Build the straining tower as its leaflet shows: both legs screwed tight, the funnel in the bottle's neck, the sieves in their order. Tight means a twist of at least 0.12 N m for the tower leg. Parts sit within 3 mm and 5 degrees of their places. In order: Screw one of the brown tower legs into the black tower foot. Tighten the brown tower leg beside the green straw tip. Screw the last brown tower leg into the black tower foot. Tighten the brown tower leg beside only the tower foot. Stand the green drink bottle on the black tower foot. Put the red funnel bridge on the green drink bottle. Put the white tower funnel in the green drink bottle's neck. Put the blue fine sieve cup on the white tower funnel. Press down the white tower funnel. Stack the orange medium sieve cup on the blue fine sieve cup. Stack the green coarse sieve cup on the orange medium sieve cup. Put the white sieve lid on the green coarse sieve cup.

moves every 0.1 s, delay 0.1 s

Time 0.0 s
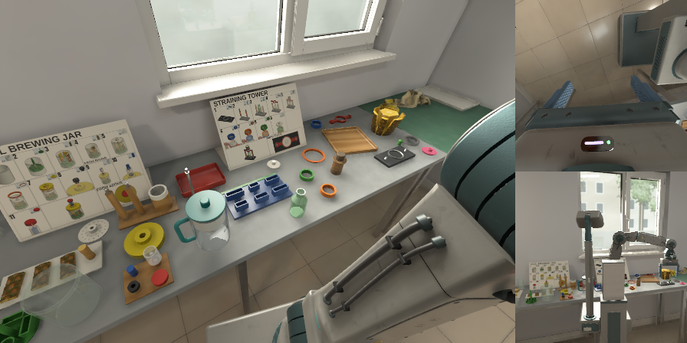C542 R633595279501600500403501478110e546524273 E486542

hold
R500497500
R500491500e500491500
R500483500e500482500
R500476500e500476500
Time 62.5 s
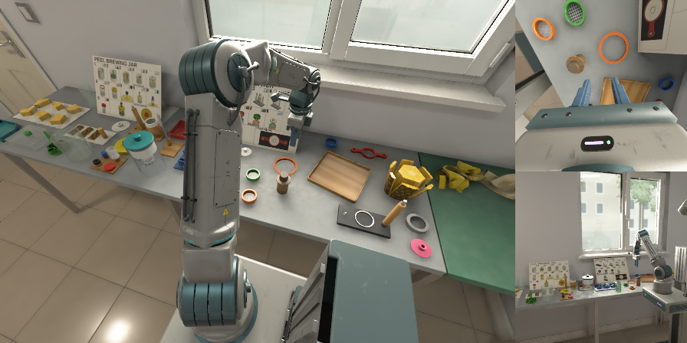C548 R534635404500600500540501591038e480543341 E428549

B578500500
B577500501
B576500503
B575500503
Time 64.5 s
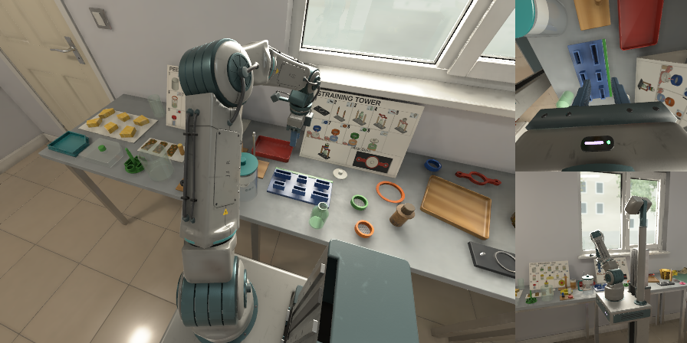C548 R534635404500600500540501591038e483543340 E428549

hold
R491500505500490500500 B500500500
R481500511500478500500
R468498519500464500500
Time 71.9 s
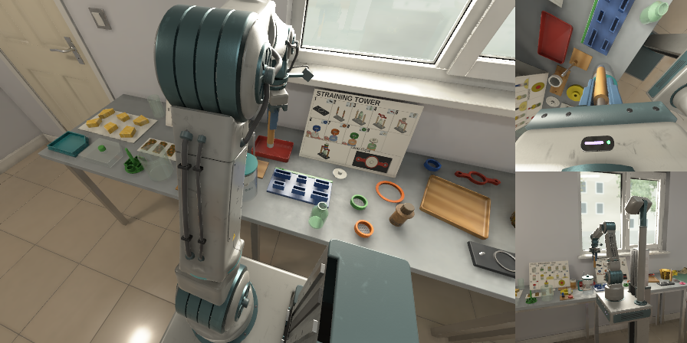C548 R515610387499600501525501403021e490525306 E428549

R520526477500491500500
R512517485500494500500
R505508494
R502503498
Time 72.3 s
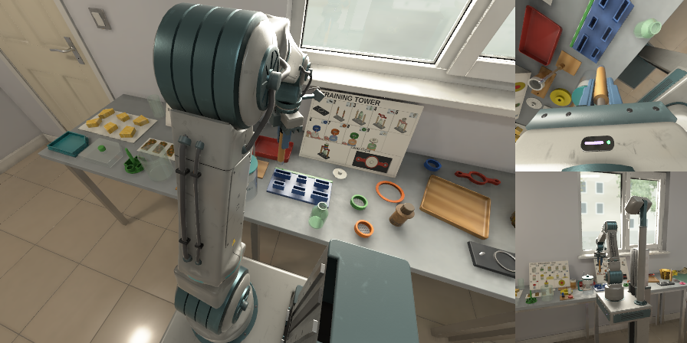C548 R520618380500600501534501406021e491525304 E428549

hold
hold
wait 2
B496500500
B490500500
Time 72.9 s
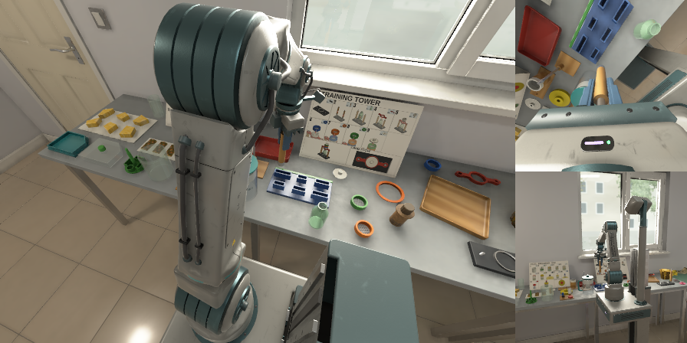C548 R521618380500600501534501406021e491525304 E428549

B482500500
B474500499
B467500499
B460500499
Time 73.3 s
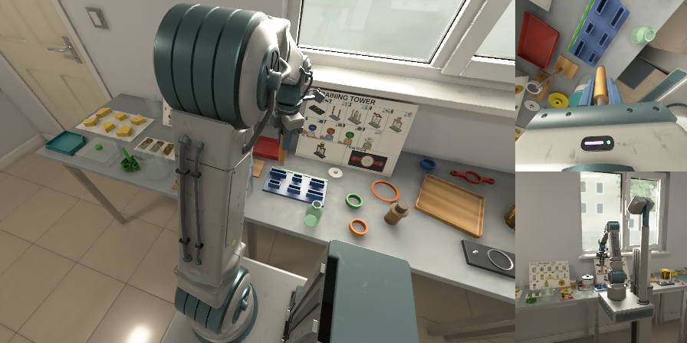C549 R521618380500600501534501406021e491525304 E428549

B453500499
B447500499
B442500499
B437500498
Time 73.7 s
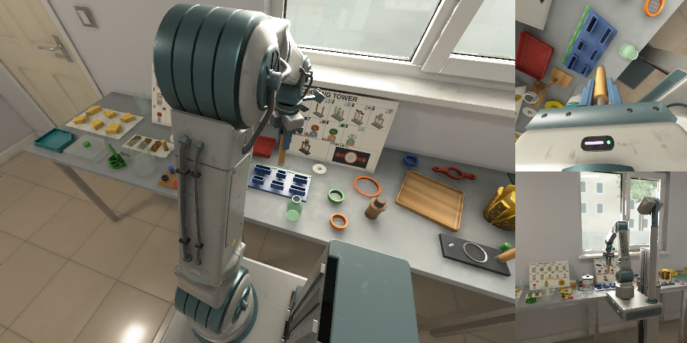C548 R521618380500600501534501406021e494525303 E428549

B433500498
B429500498
B426500499
B424500499
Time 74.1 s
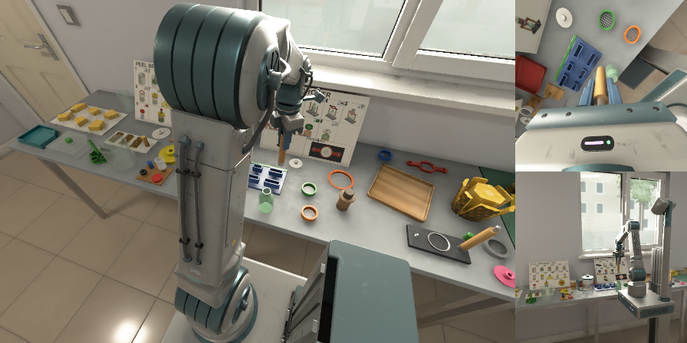C548 R521618380500600501534501406021e495525303 E428549

B423500498
B423500498
B423500498
B424500499
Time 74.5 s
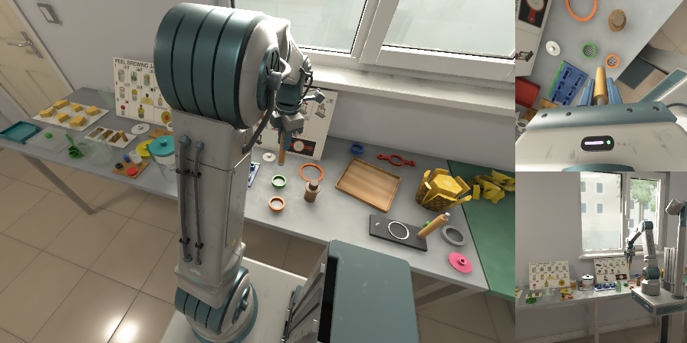C548 R521618380500600501534501406021e495525303 E428549

B426500499
B429500499
B433500498
B437500498
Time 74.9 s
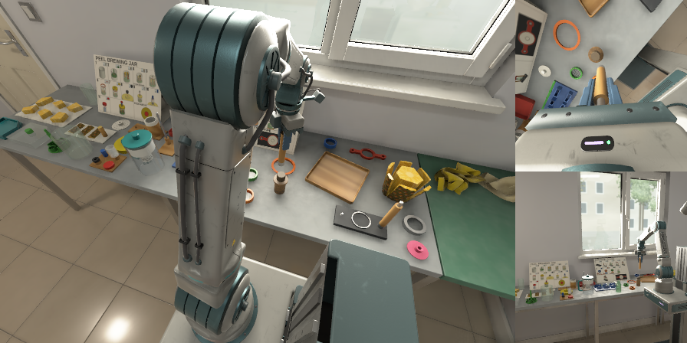C548 R521618380500600501534501406021e494525303 E428549

B442500499
B447500499
B453500499
B459500499
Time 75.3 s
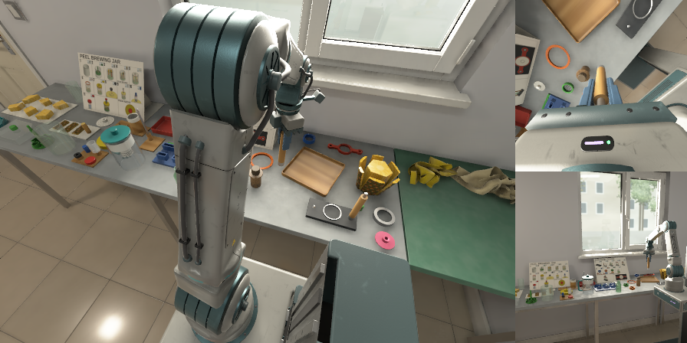C548 R521618380500600501534501406021e493525303 E428549

B467500499
B474500500
B482500500
B489500500
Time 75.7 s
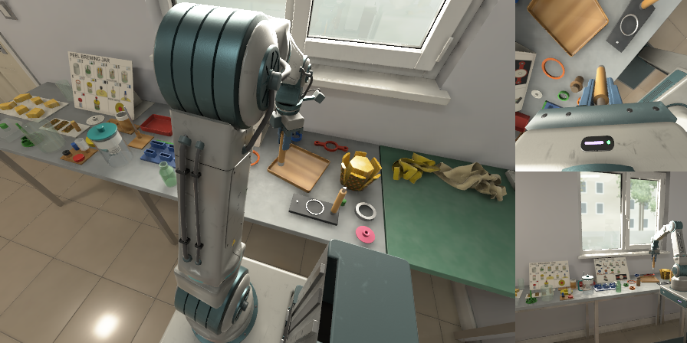C548 R521618380500600501534501406021e492525304 E428549

hold
hold
hold
hold
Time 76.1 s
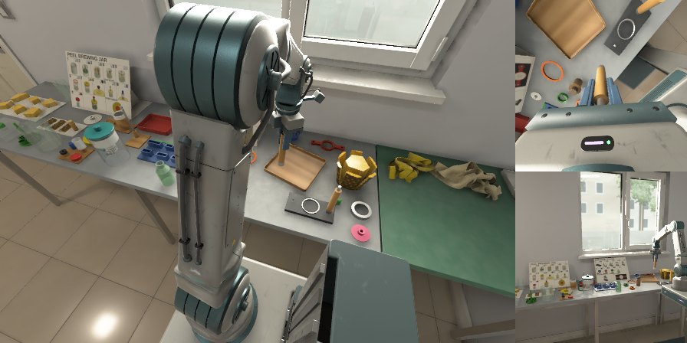C548 R521618380500600501534501406021e491525304 E428549

hold
R505510496500495500500
R512522491500489500500
R520536485500483500500
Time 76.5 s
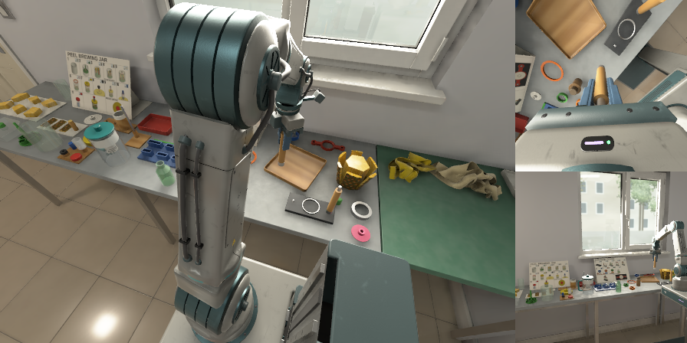C548 R522621379500600501538501408021e492525305 E428549

R524543481500479500500
R524544482500478500500
R522538485500480500500
R516528490500486500500
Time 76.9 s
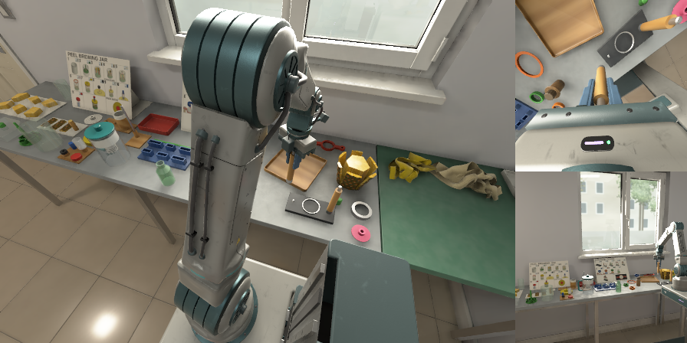C548 R531638372499600500563501422021e499527309 E428549

R510518493500491499500
R505508496
R502503498500498500500
R501501499
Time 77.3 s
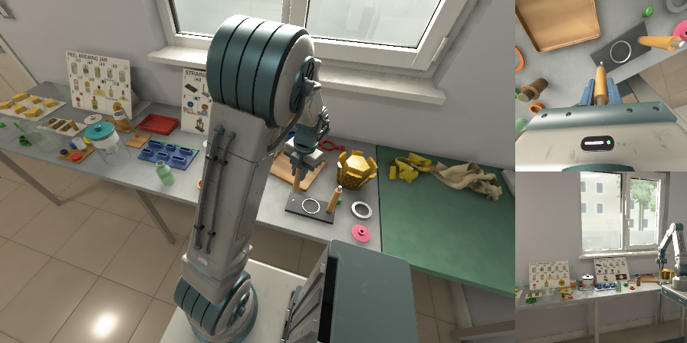C548 R535644370500600500571500430021e501529310 E428549

R501500500
hold
hold
hold
R500514499
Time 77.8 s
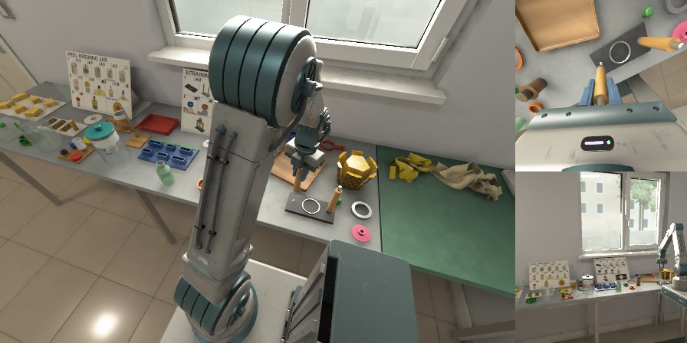C548 R535645369499600500572501430021e501529310 E428549

R500527498
R499530498
R499523500e511507509
R499514500e511505504
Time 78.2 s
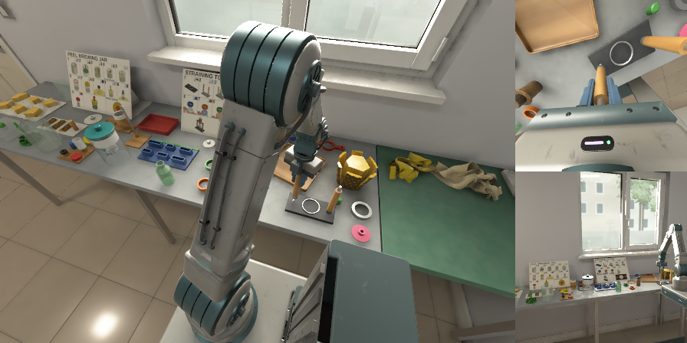C549 R535654369499600500572501430021e505532315 E428549

R500507500e508503501
R500502500e503501500
R500501500e502501500
R500502500
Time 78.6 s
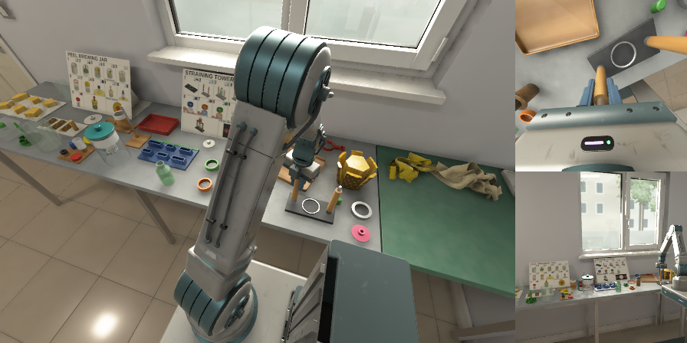C548 R535657369499600500572501430021e508533316 E428549

R500502500
R499503500
R500504500
R500504500
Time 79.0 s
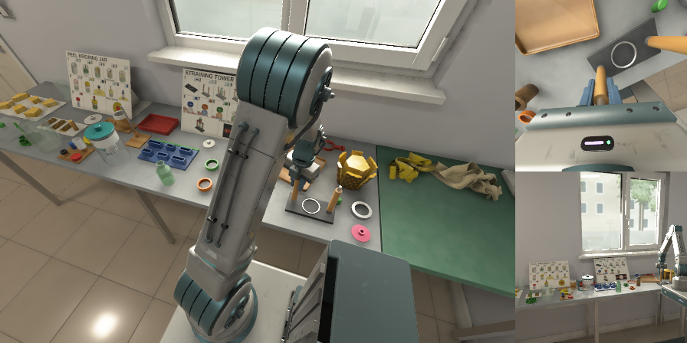C548 R535658369499600500572501430021e508533316 E428549

R500503500
hold
hold
hold
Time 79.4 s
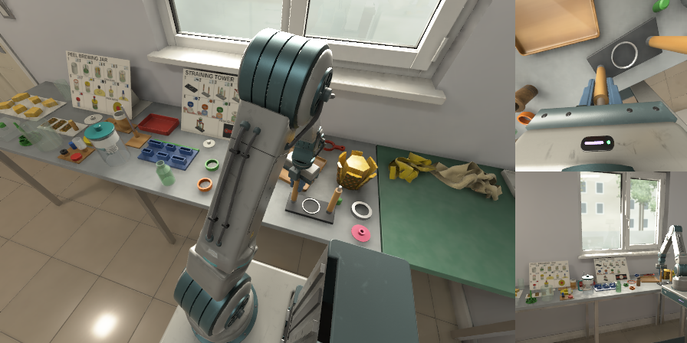C548 R535659369499600500572501430021e508533317 E428549

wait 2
R500501500500512500500
R501501500500525500500
R500501500500542500500
R500501500500554500500
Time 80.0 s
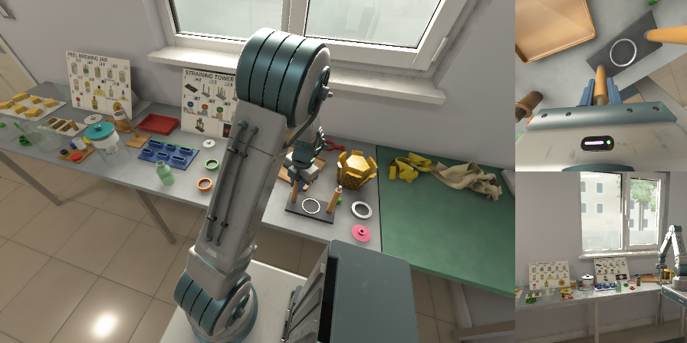C548 R535659369500600501554501416021e506533318 E428549

R501501500500560500500
R501501500500561500500
R501501500500562500500
R500501500500562500500
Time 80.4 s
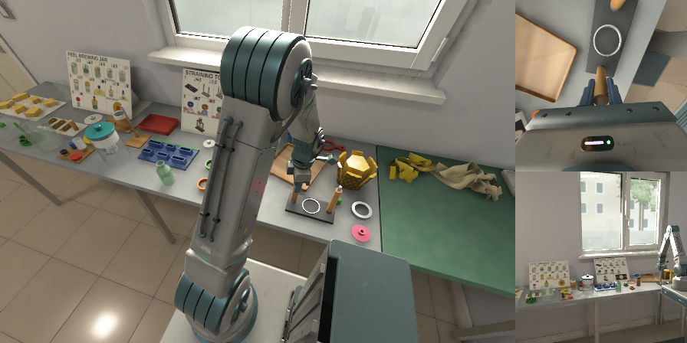C548 R535659369500600501475501403021e501533321 E428549

R500501500500562500500
R500501501500562500500
R500501501500562500500
R500501501500562500500
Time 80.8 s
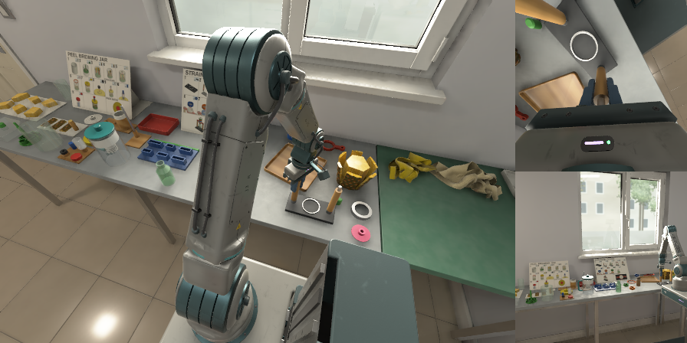C548 R535659369501600500410501456021e495534325 E428549

R500501501500562500500
R500501501500562500500
R500501501500562500500
R500501501500562500500
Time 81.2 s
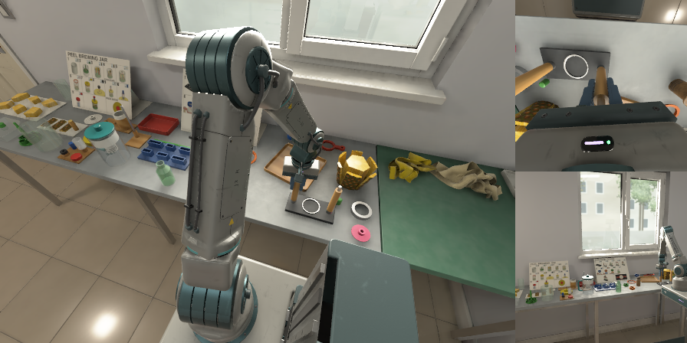C548 R535659368501600500408501540021e488536329 E428549

R501501501500562500500
R501501501500562500500
R501501501500562500500
R501501501500561500500
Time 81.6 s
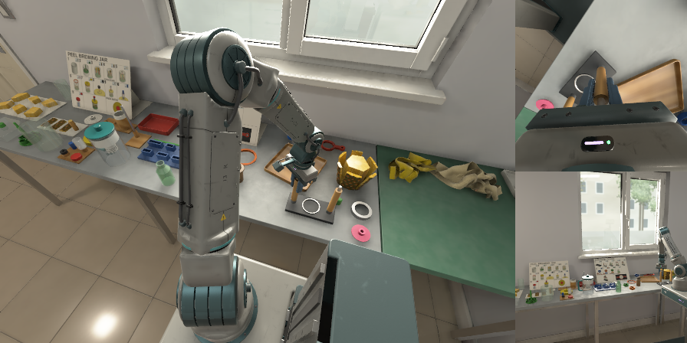C548 R535659368500600499470501595021e481539334 E428549

R501501501500562500500
R501501501500562500500
R501501501500562500500
R501501501500562500500
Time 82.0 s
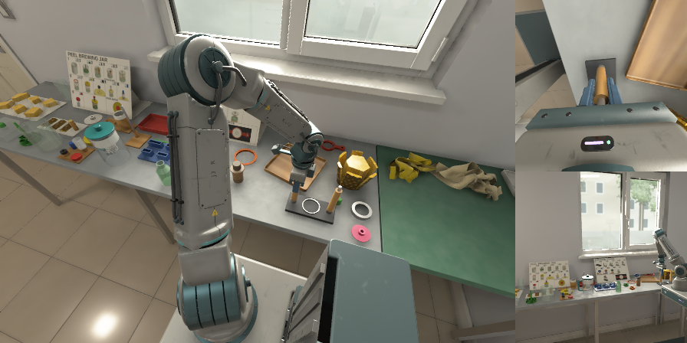C548 R534659369499600499553501585021e473544340 E428549

R501501501500562500500
R502501501500562500500
R502501501500562500500
R501501501500562500500
